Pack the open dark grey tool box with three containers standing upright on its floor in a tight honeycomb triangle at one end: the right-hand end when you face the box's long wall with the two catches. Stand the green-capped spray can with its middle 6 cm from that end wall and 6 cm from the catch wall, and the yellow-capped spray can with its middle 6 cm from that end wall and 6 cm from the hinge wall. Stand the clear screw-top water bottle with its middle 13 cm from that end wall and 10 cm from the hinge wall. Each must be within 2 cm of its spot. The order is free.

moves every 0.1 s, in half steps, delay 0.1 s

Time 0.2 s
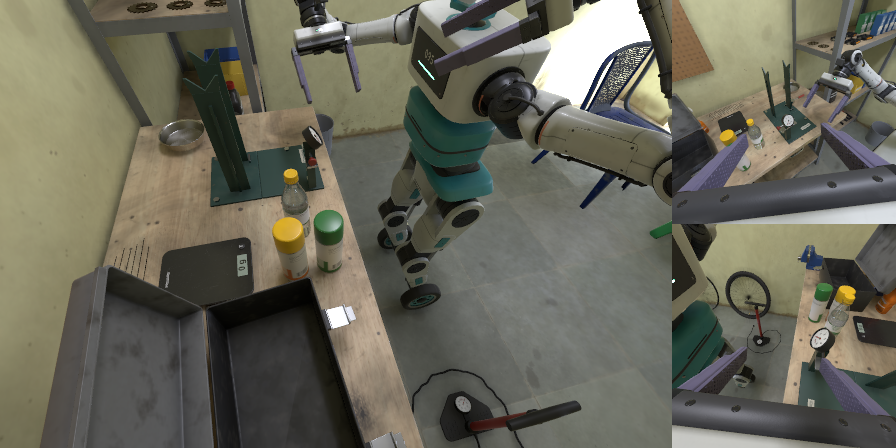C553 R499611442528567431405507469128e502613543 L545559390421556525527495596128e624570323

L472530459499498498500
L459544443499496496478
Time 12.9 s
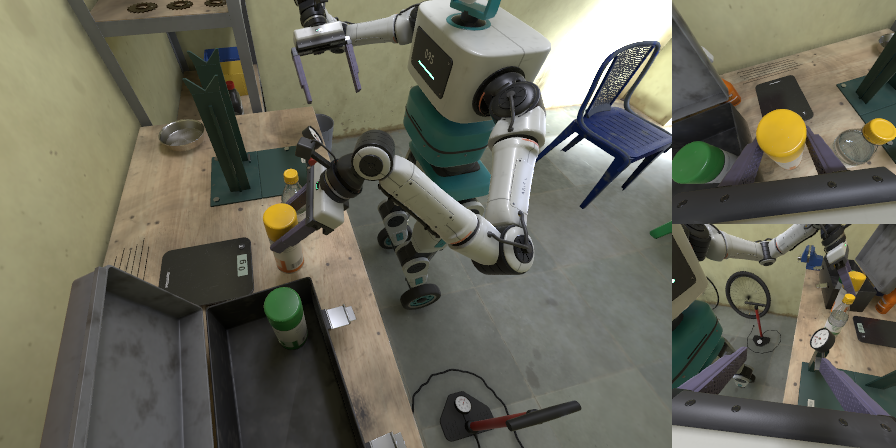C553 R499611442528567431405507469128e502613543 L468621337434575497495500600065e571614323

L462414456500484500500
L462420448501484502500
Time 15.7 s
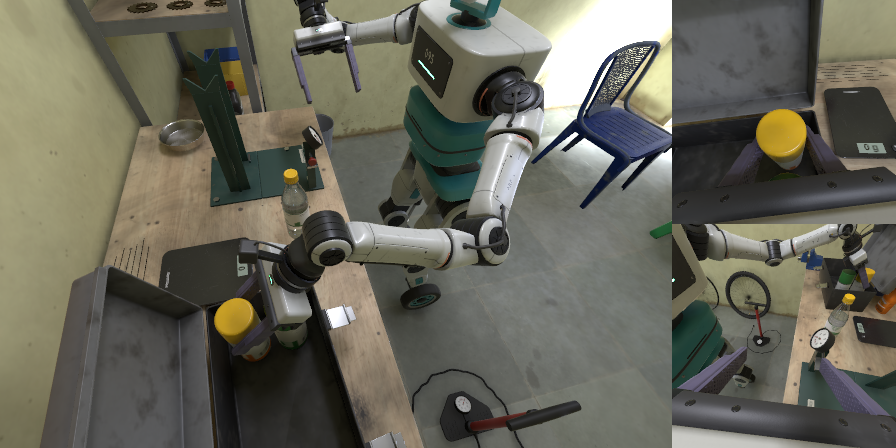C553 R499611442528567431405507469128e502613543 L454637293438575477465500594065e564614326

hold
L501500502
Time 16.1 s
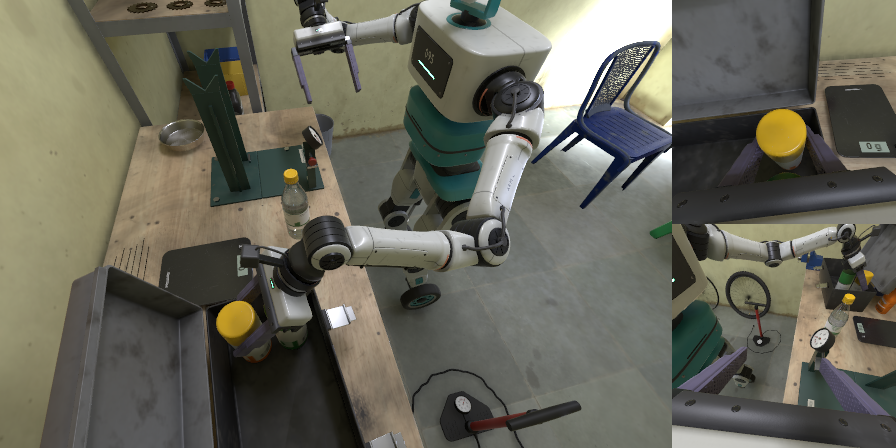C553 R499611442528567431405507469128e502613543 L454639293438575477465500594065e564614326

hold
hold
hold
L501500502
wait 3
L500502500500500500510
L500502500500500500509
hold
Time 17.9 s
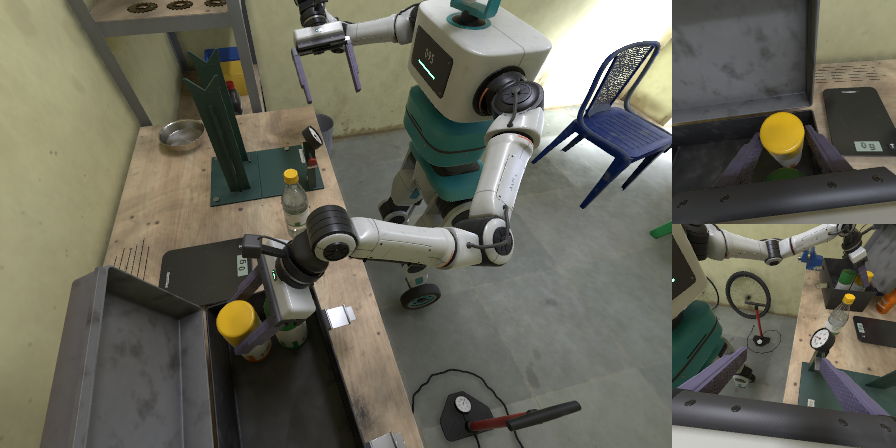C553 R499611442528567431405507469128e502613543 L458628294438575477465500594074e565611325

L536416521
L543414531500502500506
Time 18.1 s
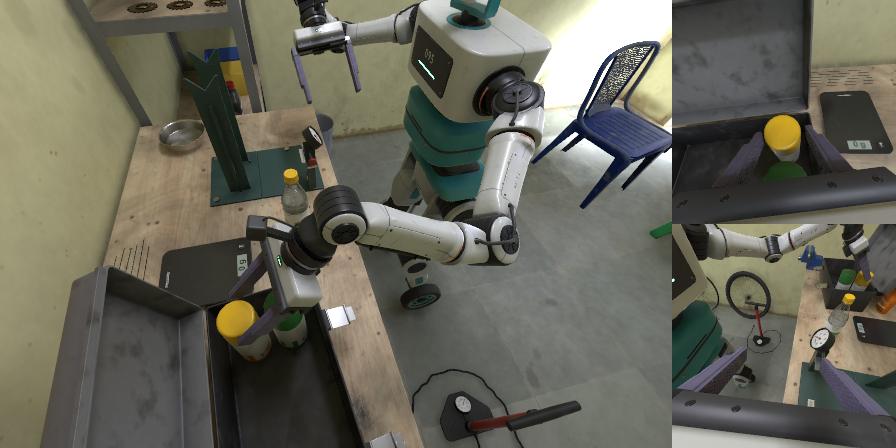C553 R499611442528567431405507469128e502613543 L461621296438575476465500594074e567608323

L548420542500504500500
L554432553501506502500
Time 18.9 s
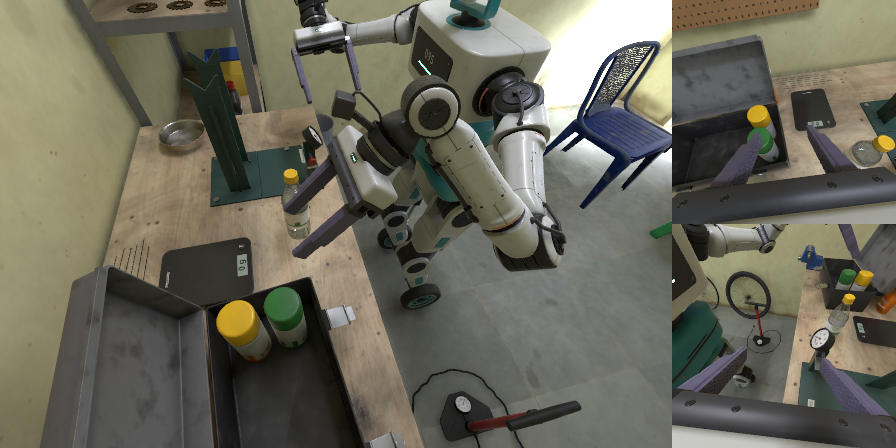C553 R499611442528567431405507469128e502613543 L485598326432572484478501597080e579603318

L538480597503514501500e501488497
L531486601501514502500e495484498
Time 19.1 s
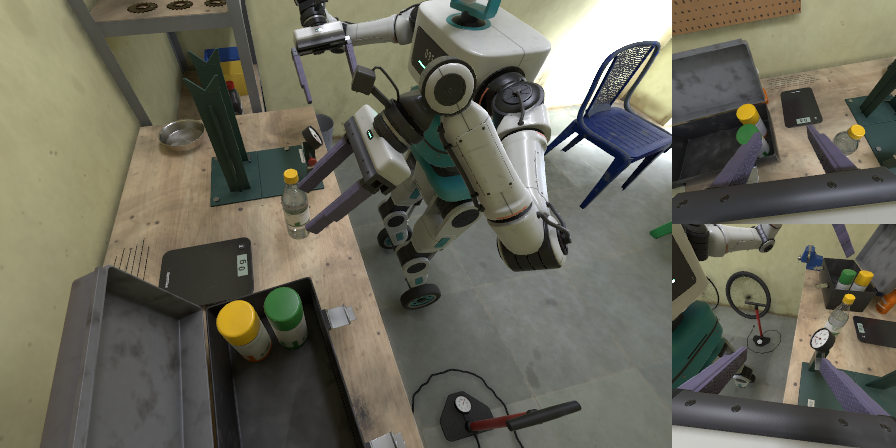C553 R499611442528567431405507469128e502613543 L489596336431571488482500598080e580602318

L524490604501514502500e484478502
L514502606501512502500e475484503
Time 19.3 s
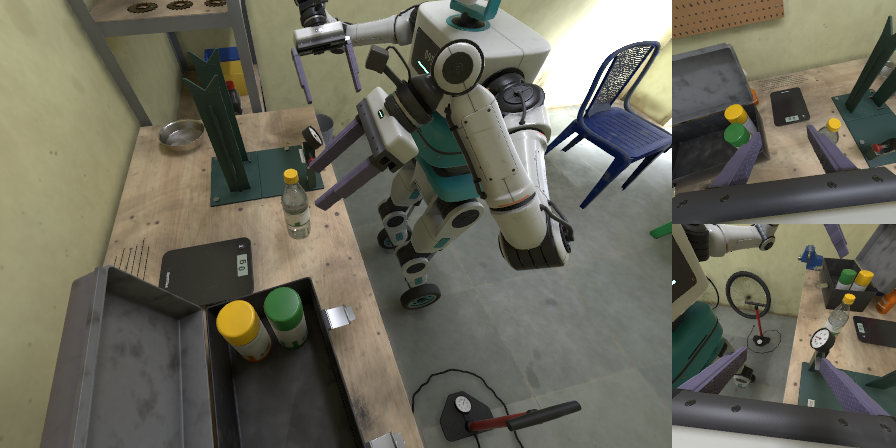C553 R499611442528567431405507469128e502613543 L492594348430571490487501599080e578600318

L499516607501512502500e464486507
L484532594503510501500e461494510
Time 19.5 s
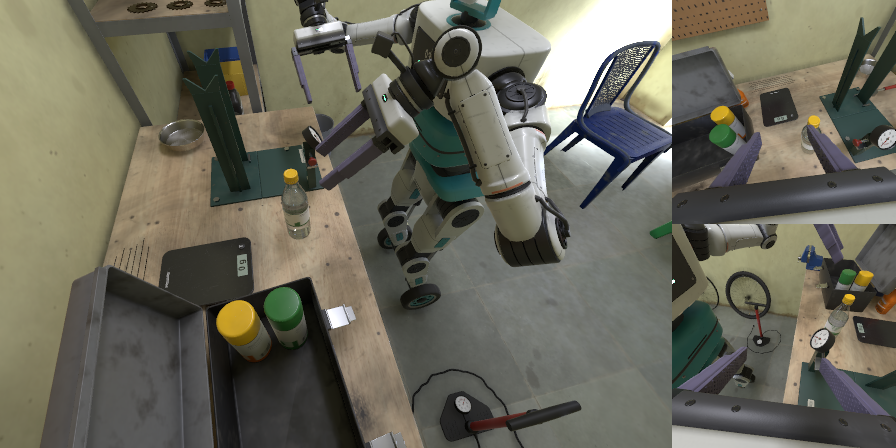C553 R499611442528567431405507469128e502613543 L493596359429570493491501600080e574598318

L470542575503508501500
L468544552500506500500
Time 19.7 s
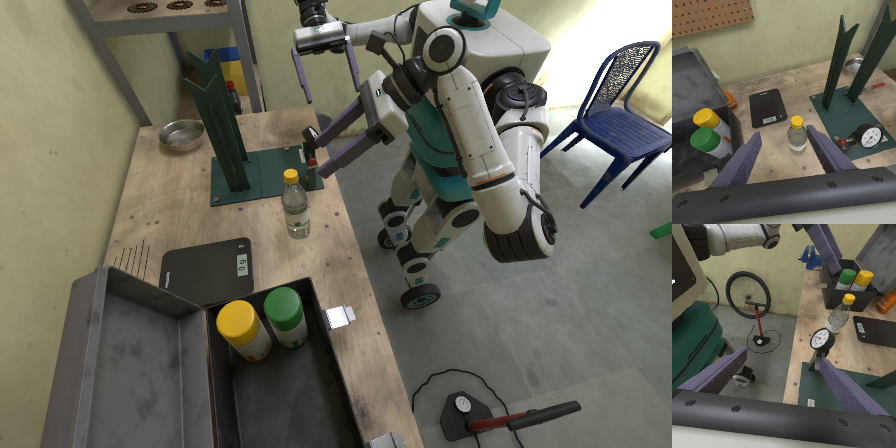C553 R499611442528567431405507469128e502613543 L490601368428569495493500600080e570599320

L470536528500504500500
L478522510
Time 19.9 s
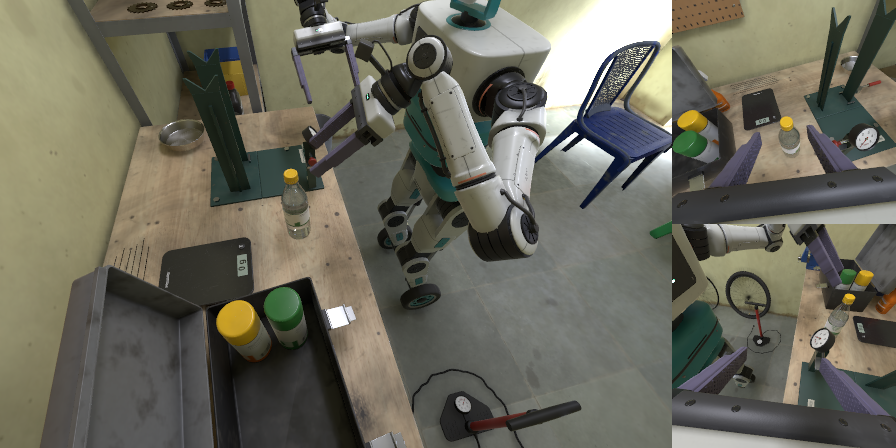C553 R499611442528567431405507469128e502613543 L486605371428570496495501600080e567601321

L492510501
hold
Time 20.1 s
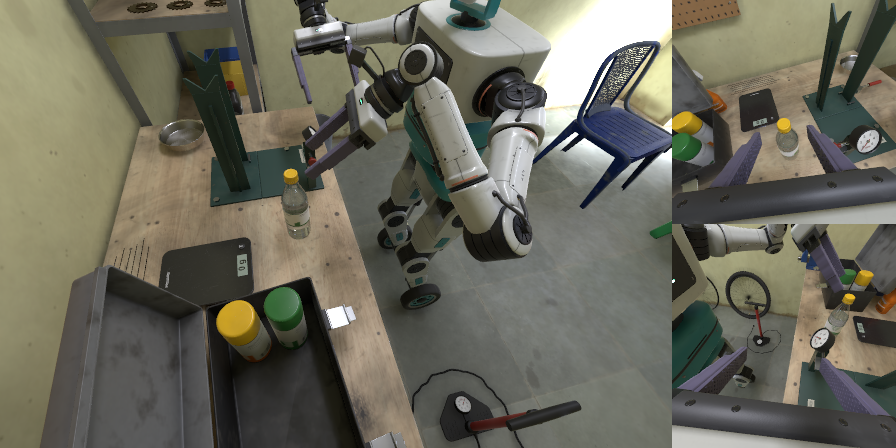C553 R499611442528567431405507469128e502613543 L485606371428570496495500600080e566602322

L500500500
hold
L494504500
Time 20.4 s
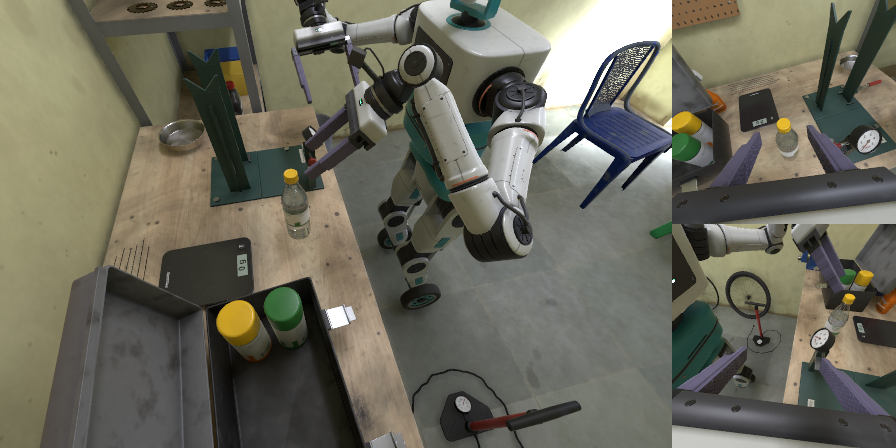C553 R499611442528567431405507469128e502613543 L485606372428570496495500600080e566602322

L485514499
L471528498
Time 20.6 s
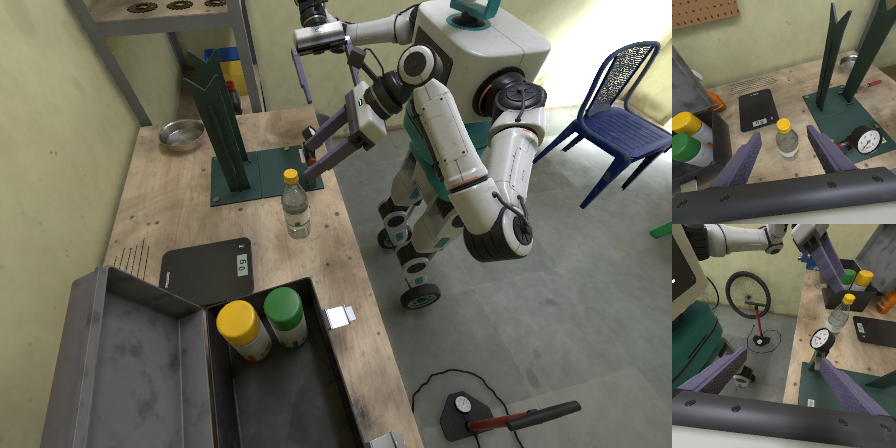C553 R499611442528567431405507469128e502613543 L484607371428569496495500600080e566603322

L459540498
L457542499
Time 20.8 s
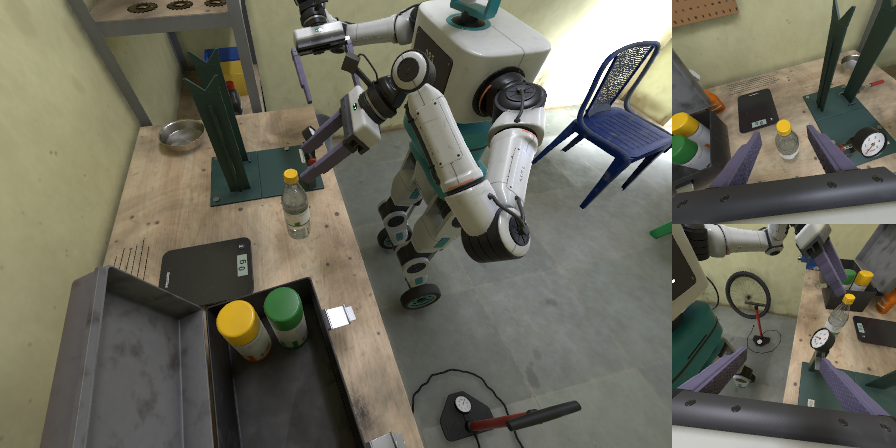C553 R499611442528567431405507469128e502613543 L480611371428570496495500600080e565605323

L463536497
L471526498501500502472
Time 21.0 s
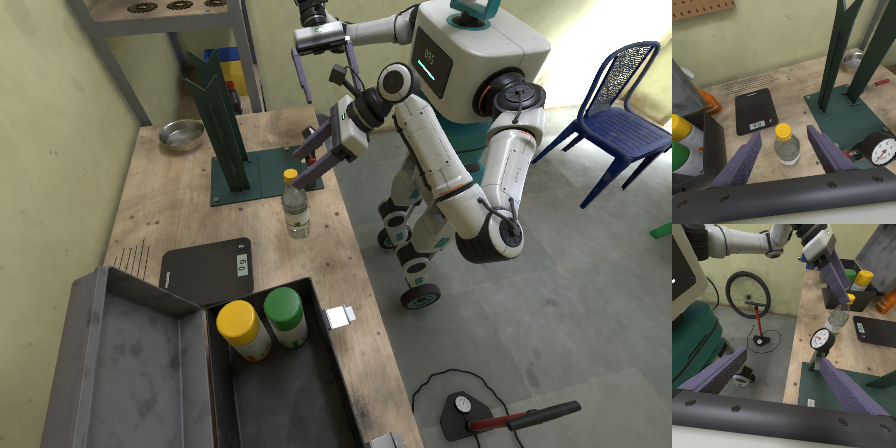C553 R499611442528567431405507469128e502613543 L476615371428570496495500600080e564607324

L480522499
L487514499500500500500
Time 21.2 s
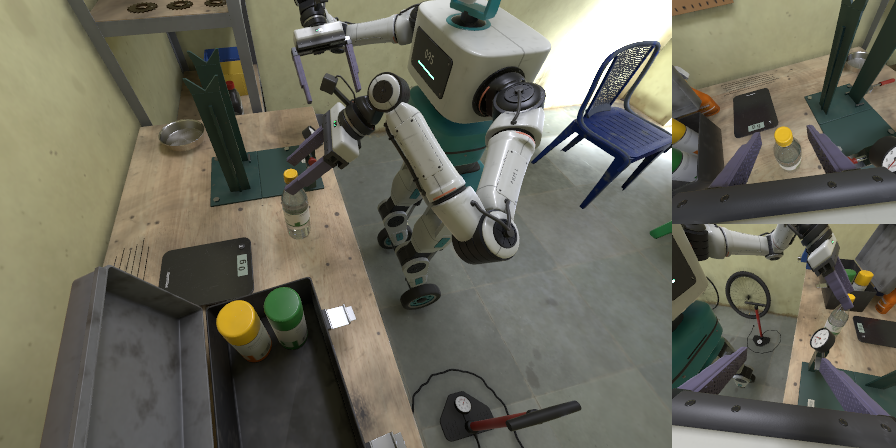C553 R499611442528567431405507469128e502613543 L473618371428569497495500600080e564609324

hold
hold
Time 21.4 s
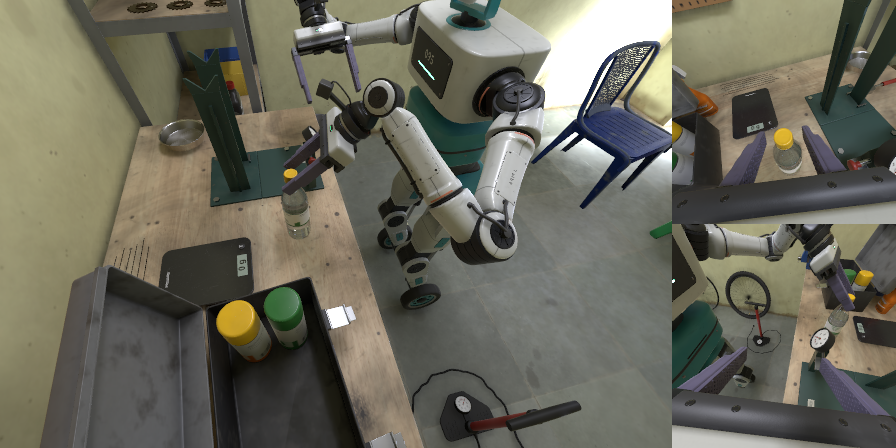C553 R499611442528567431405507469128e502613543 L472619371428570496495500600052e564609324

L501500502500500500466
hold
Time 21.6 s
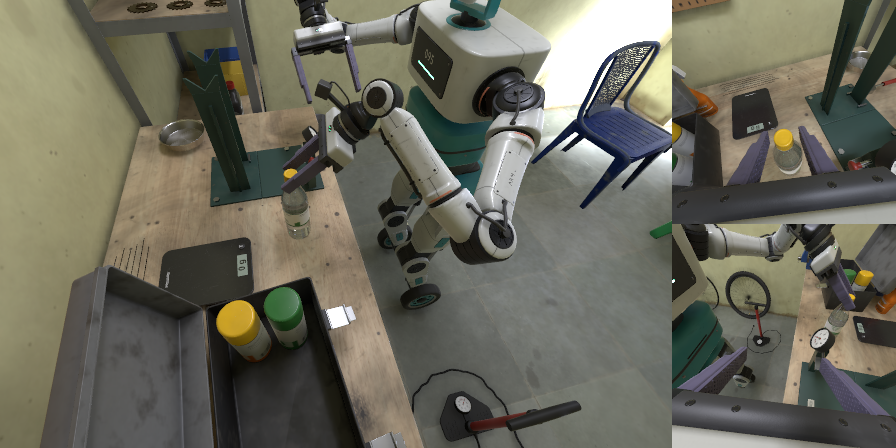C553 R499611442528567431405507469128e502613543 L472619371428570496495500600042e564609324

hold
L500500500
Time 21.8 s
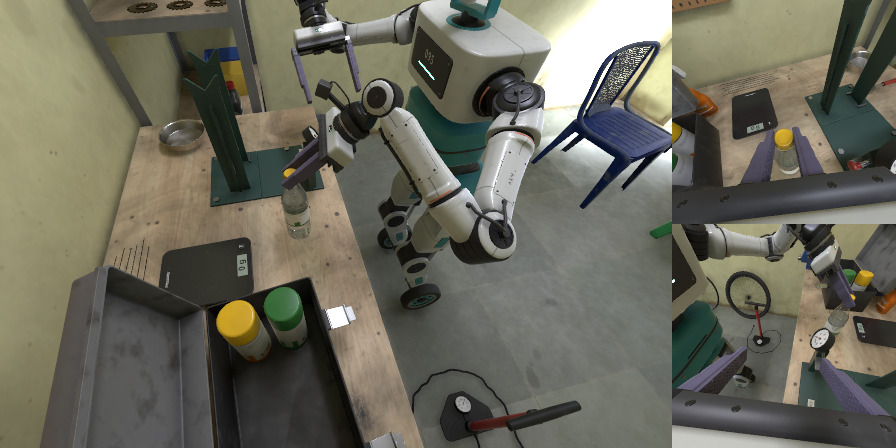C553 R499611442528567431405507469128e502613543 L472619371428570496495500600030e564609324

hold
hold
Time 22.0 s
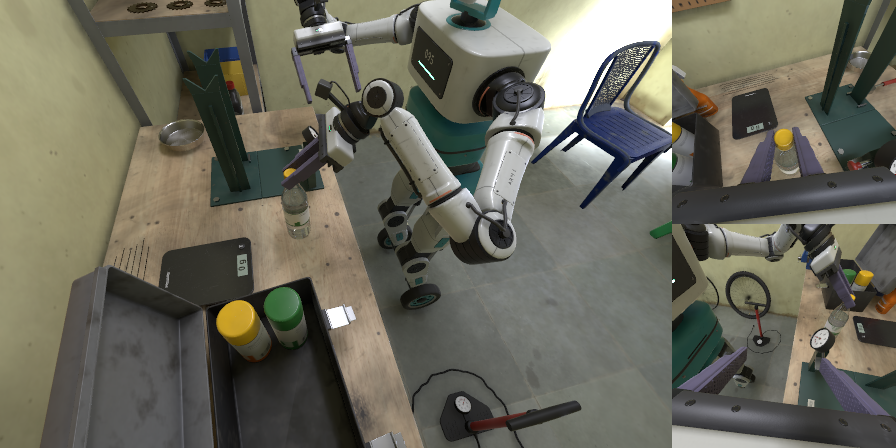C553 R499611442528567431405507469128e502613543 L472619371428570496495500600030e564609324

L499482498
L500460494
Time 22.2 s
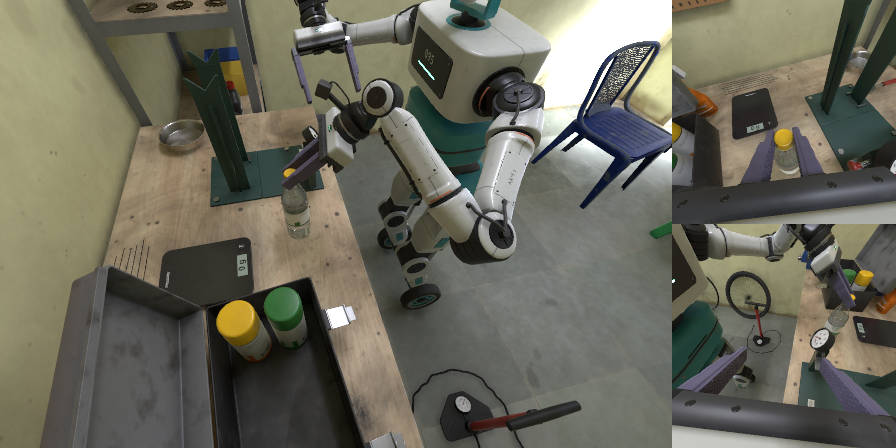C553 R499611442528567431405507469128e502613543 L472619371429570497495500600030e563608324

L499430479499498503500
L501414463501496502500
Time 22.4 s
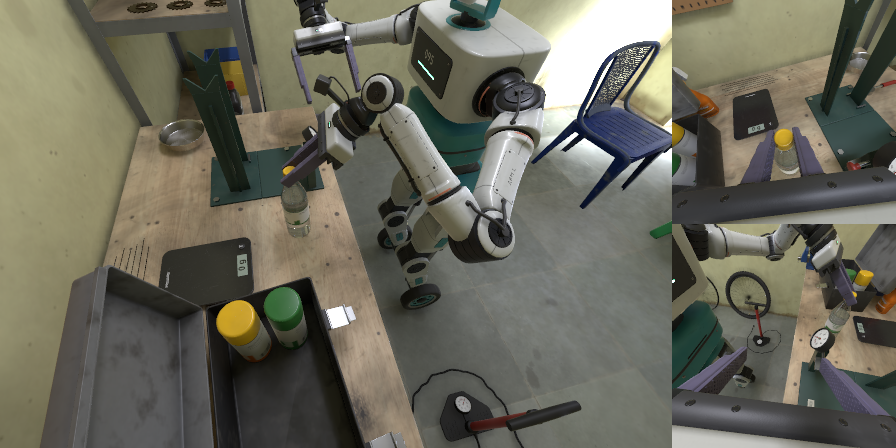C553 R499611442528567431405507469128e502613543 L472614370429570496495500600030e562605325

L501408451501492502500
L499412441499488503500
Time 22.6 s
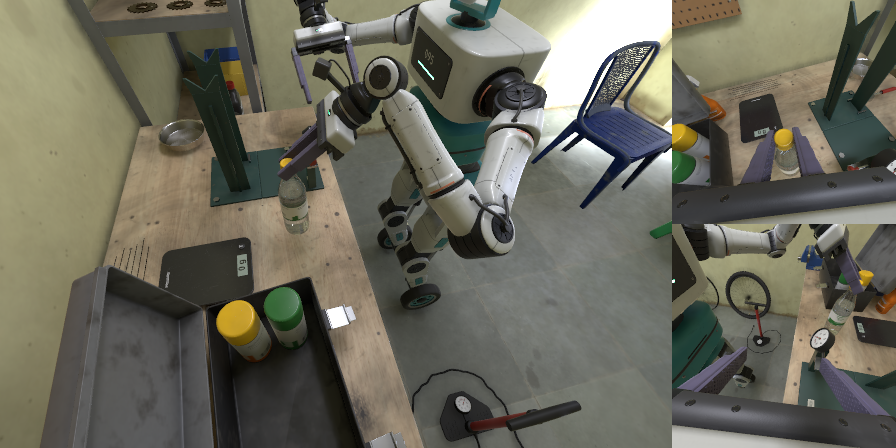C553 R499611442528567431405507469128e502613543 L472604365429570495493499600030e560601324

L499416434498486501500
L501418427500486500500
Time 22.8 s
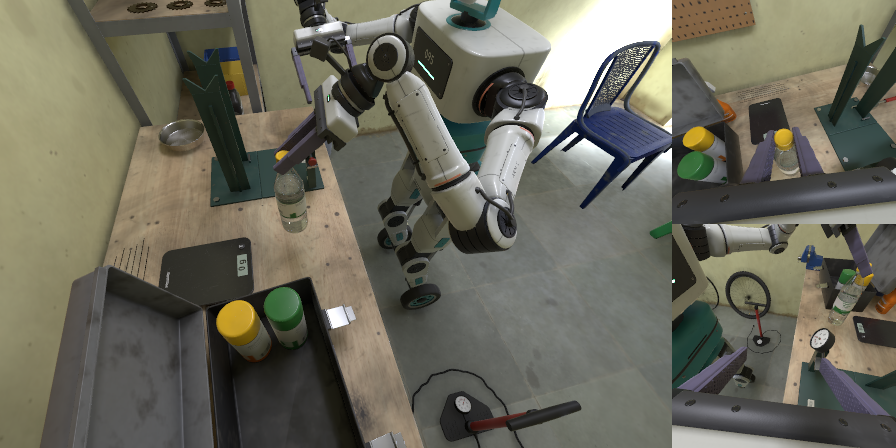C553 R499611442528567431405507469128e502613543 L471595358429570492488500599030e559596324

L501424423499484503500
L500428419499482503500
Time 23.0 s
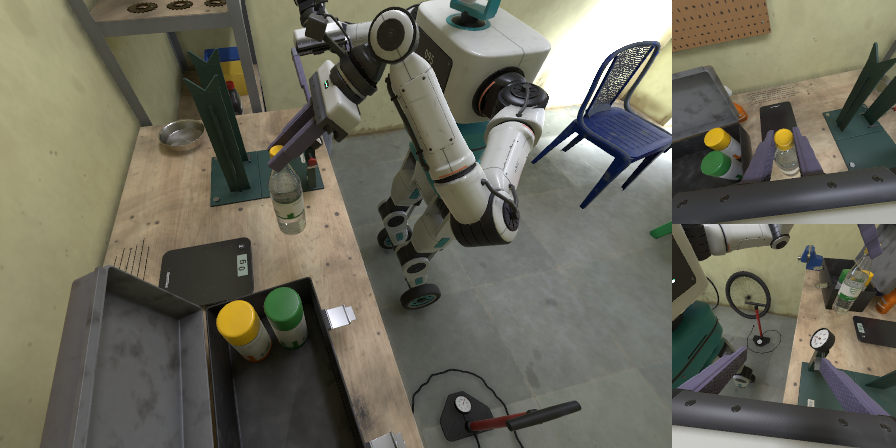C553 R499611442528567431405507469128e502613543 L471586350430570488483499599030e559592324

L500434415498482501500e507454497
L500438413498482501500e515454494
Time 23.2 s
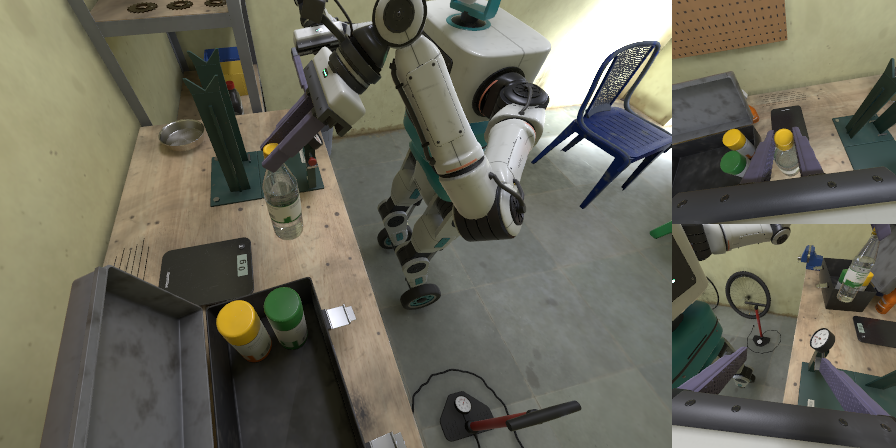C553 R499611442528567431405507469128e502613543 L471578340431570483476500597030e559587324

L502444408499480503500e508460499
L501450406499480503500
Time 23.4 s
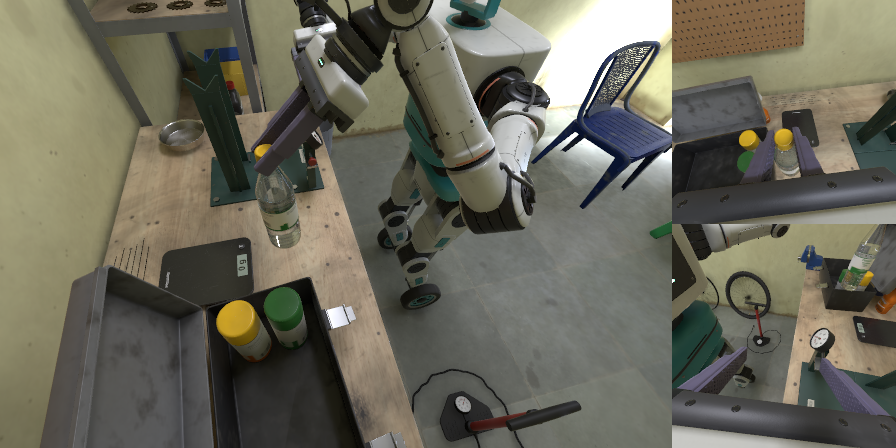C553 R499611442528567431405507469128e502613543 L471572330432570478470500595030e560582324

L502458401499480503500
L501466399499482503500
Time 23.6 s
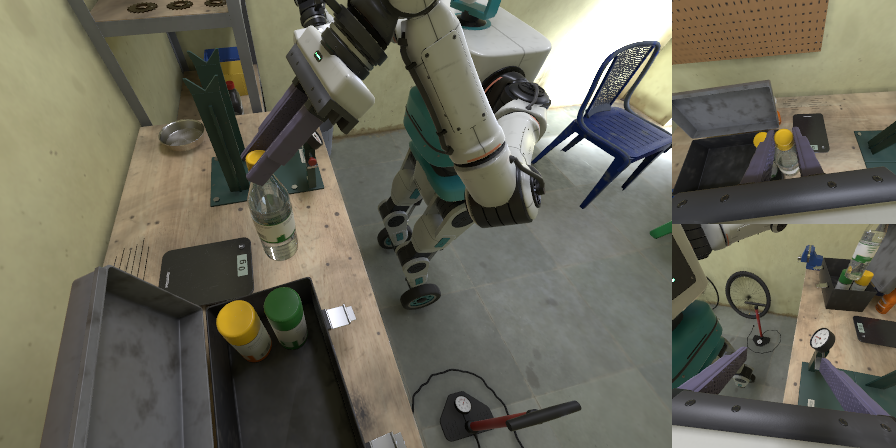C553 R499611442528567431405507469128e502613543 L471567319434570473463500593030e560579325

L502476395498482501500
L502486395498482501500
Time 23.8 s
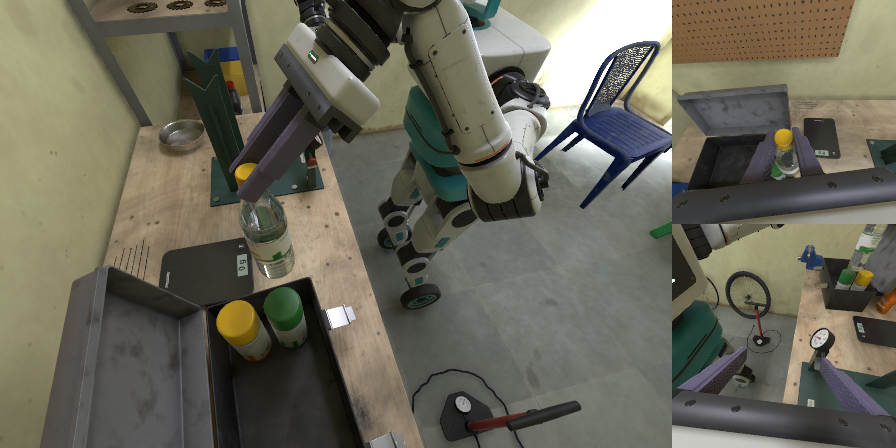C553 R499611442528567431405507469128e502613543 L471564308435570469456499590030e560576325

L500502397498484501500
L500516402499486503500
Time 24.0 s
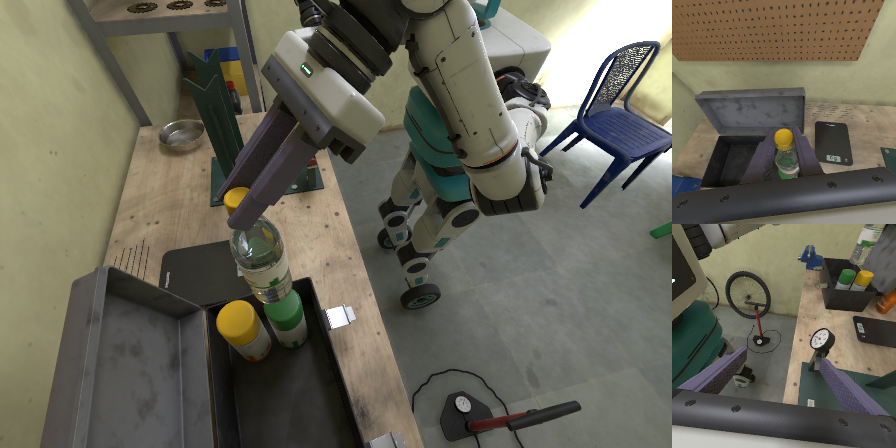C553 R499611442528567431405507469128e502613543 L471563296438570465451500587030e560574326

L498534420499488503500
L498552443498492501500
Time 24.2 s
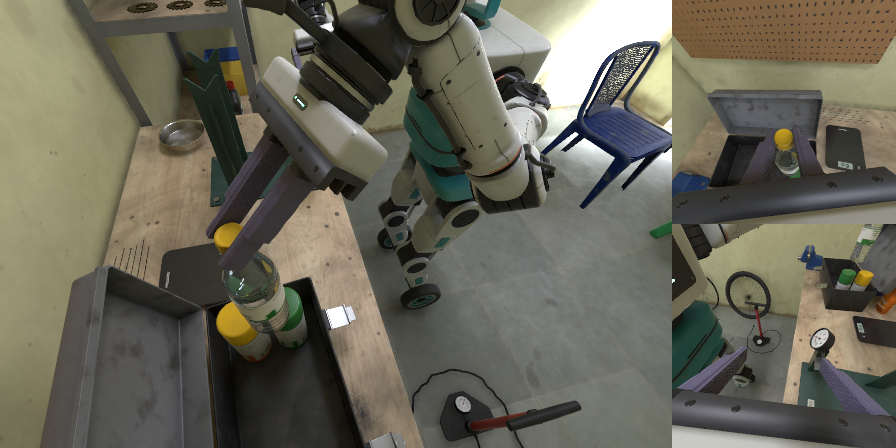C553 R499611442528567431405507469128e502613543 L471566285439570462446499584030e560575325

L498570467498494501500
L499576485498496501500
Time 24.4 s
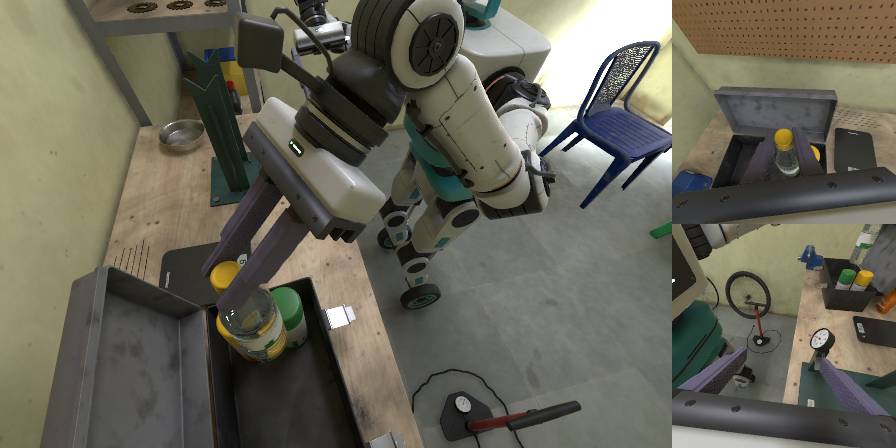C553 R499611442528567431405507469128e502613543 L470573280441570460444500583030e563580323

L500562496500498500500
L501542502
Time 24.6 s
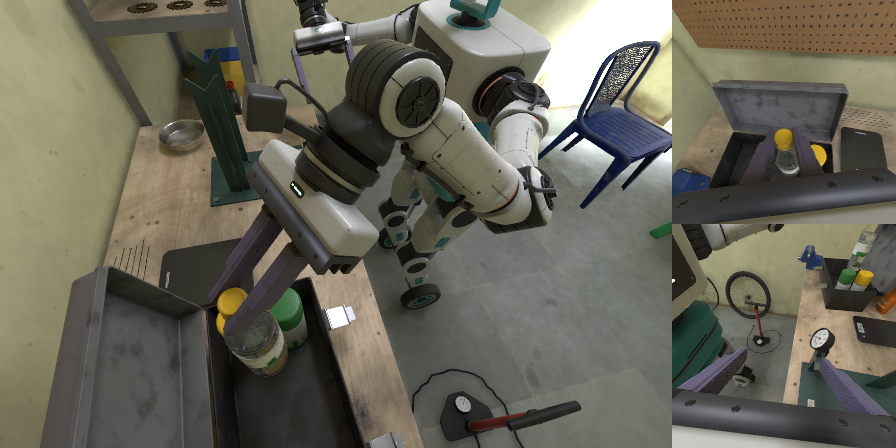C553 R499611442528567431405507469128e502613543 L470582278441569459443500582030e566585321

L500520504
hold
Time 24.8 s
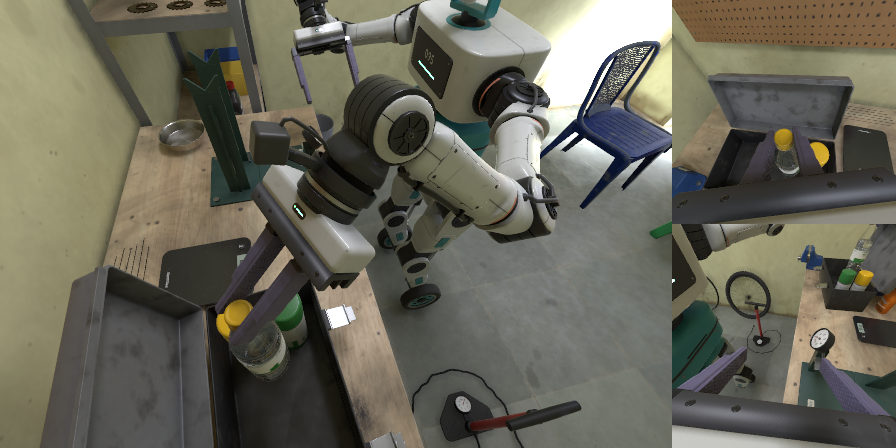C553 R499611442528567431405507469128e502613543 L470586279441570459443500582030e567586321

hold
hold
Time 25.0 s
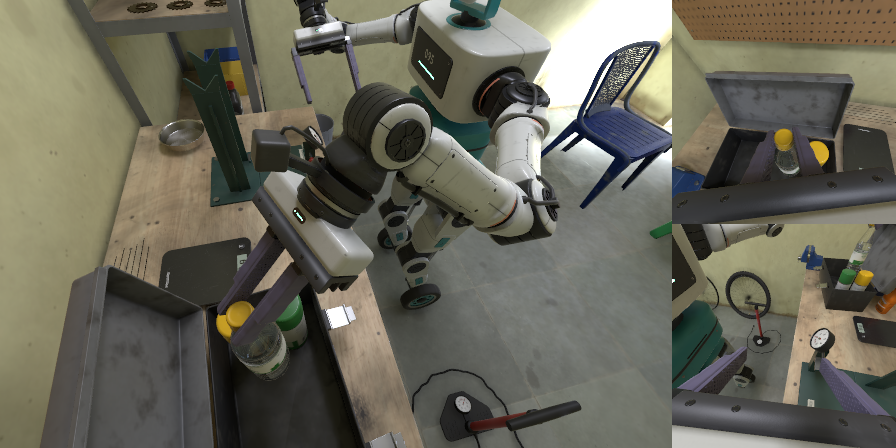C553 R499611442528567431405507469128e502613543 L470586279441570459443500582030e567586321

hold
L503516501
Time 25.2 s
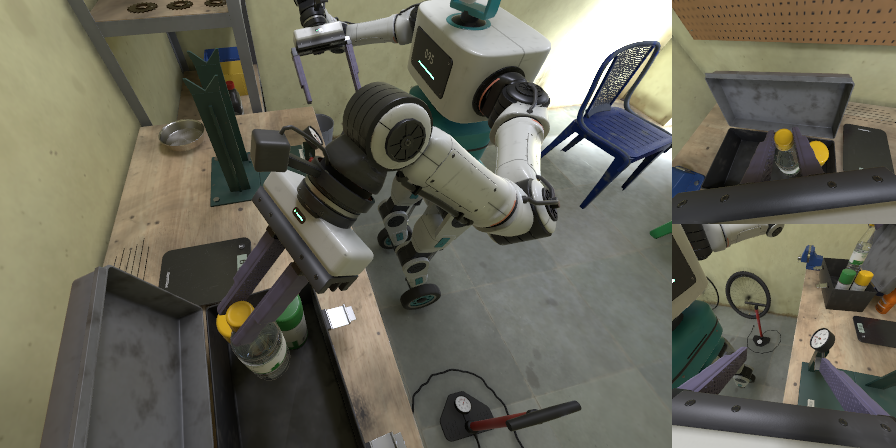C553 R499611442528567431405507469128e502613543 L470586279441570459443500582030e567586321

L501540502
L502566499
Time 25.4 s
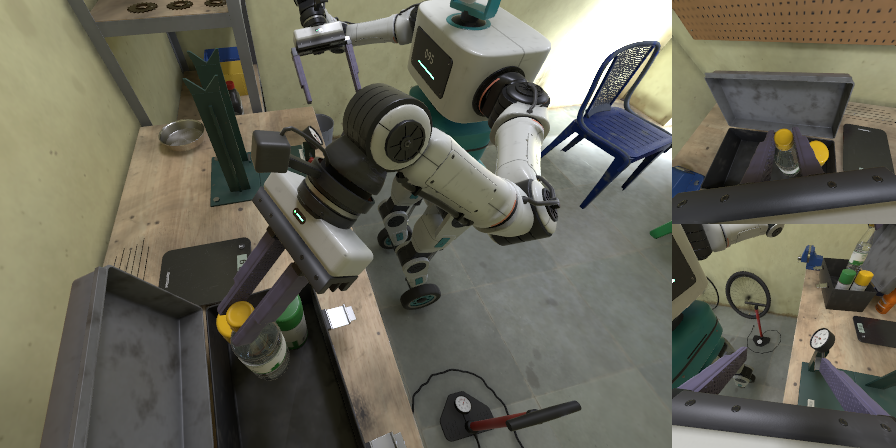C553 R499611442528567431405507469128e502613543 L470589279441570459443500582030e569589320

L500584500
L501590502
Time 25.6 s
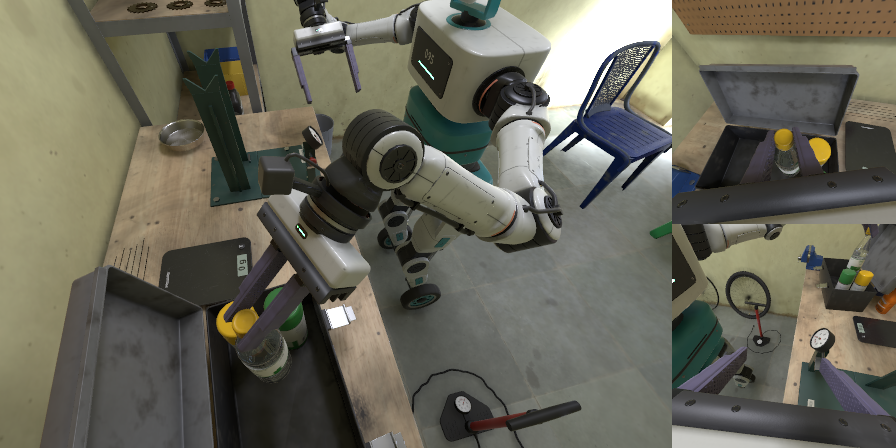C553 R499611442528567431405507469128e502613543 L470598279441569459443500582030e573593319

L501584502
L503564501
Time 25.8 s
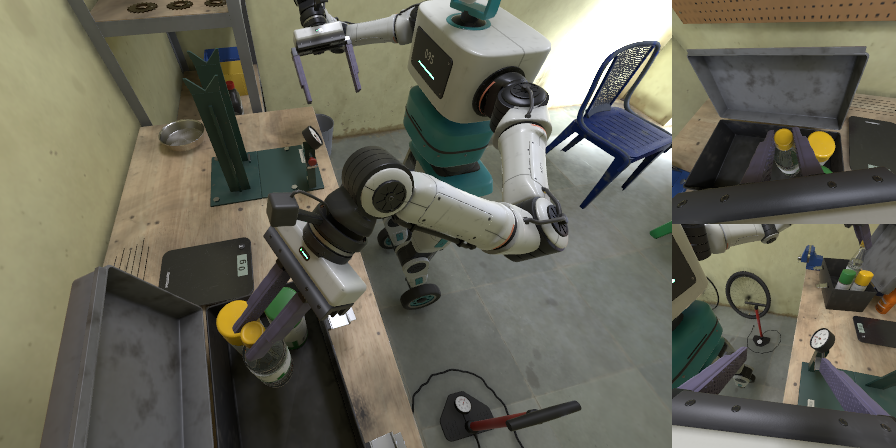C553 R499611442528567431405507469128e502613543 L470608279441569459443500582030e577596318

L503542501
L503526501
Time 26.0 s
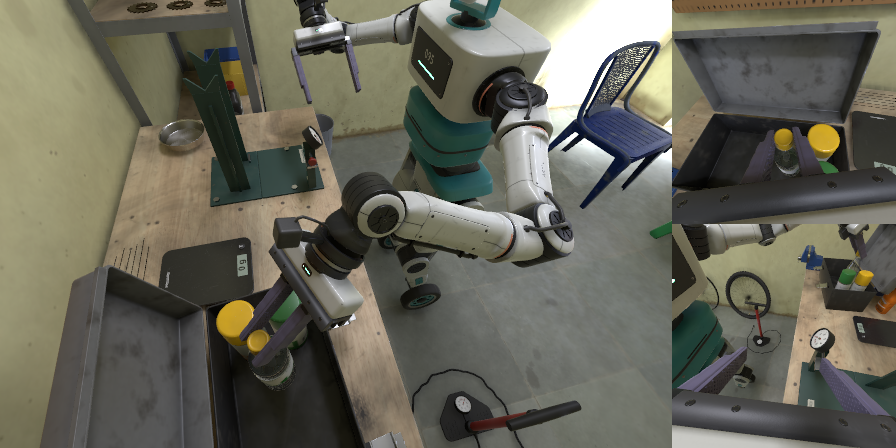C553 R499611442528567431405507469128e502613543 L470615279441569459443500582030e578598317

L501518502
hold
